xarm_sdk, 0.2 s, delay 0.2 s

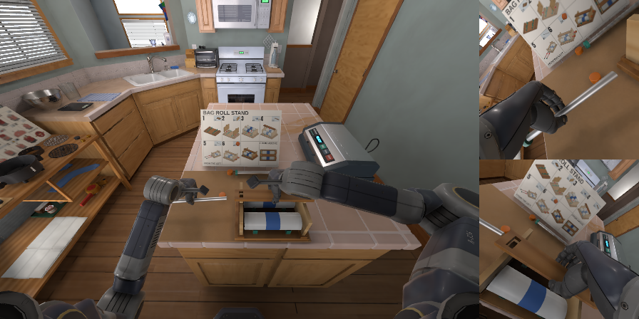R 453 -116 1078, 1 0 -100, 100 2 1, 37, tips 16 21 124, 21 72 125, 4 72 125, -12 72 121, -28 70 110. L 499 191 981, 0 0 -100, -100 0 0, 11, tips 15 -32 124, 21 -58 125, 4 -58 125, -13 -57 122, -27 -55 109. Base. Head 0 41. Camera 118 0 1533, 75 0 -66, 0 -100 0
right.set_servo_cartesian([452.9, -116.1, 1077.8, 179.3, 0.0, 90.9])
right.set_gripper_position(325)
right.move_thumb(15.9, 20.7, 124.0)
right.move_index(21.1, 72.3, 125.2)
right.move_middle(4.1, 72.4, 125.1)
right.move_ring(-12.2, 72.0, 121.5)
right.move_little(-28.0, 70.1, 109.5)
left.set_servo_cartesian([498.6, 190.7, 981.5, 180.0, -0.3, -90.3])
left.set_gripper_position(93)
left.move_thumb(15.3, -32.4, 124.2)
left.move_index(21.2, -58.4, 125.4)
left.move_middle(4.3, -57.5, 125.3)
left.move_ring(-12.7, -56.5, 122.4)
left.move_little(-27.5, -54.9, 109.2)
base.move(0.0, 0.0, 0.0)
head.move(0.1, 41.3)

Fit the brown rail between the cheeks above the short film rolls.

right.set_servo_cartesian([452.9, -116.9, 1069.7, 179.1, 0.0, 91.0])
right.set_gripper_position(194)
right.move_thumb(14.9, 41.7, 119.1)
right.move_index(20.6, 60.2, 122.7)
right.move_middle(4.3, 67.0, 123.3)
right.move_ring(-12.2, 70.0, 121.5)
right.move_little(-28.0, 70.0, 109.5)
left.set_servo_cartesian([498.4, 190.7, 982.0, 180.0, -0.2, -90.3])
left.set_gripper_position(0)
left.move_thumb(15.0, -50.6, 118.1)
left.move_index(20.9, -49.6, 121.7)
left.move_middle(4.7, -48.7, 120.9)
left.move_ring(-12.5, -54.6, 121.7)
left.move_little(-27.4, -54.9, 109.2)
head.move(0.0, 41.3)
